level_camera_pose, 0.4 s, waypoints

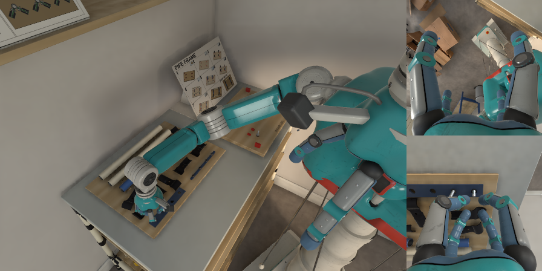R -165 740 396, 0 100 0, -98 0 -19, 22, tips 0 -18 123, 18 0 123, 0 18 123, -18 0 123. L 159 223 136, 0 100 0, -59 0 81, 126, tips 0 73 123, 73 0 123, 0 -73 123, -73 0 123. Base. Camera 1616, 0 70 72, 100 0 0
R459685349500600500402500481022t500500500i500500500m500500500r500500500 L540556284500600500441500581126t500500500i500500500m500500500r500500500 B500500500

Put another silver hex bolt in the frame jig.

R459695349500600500402500482022i499500500
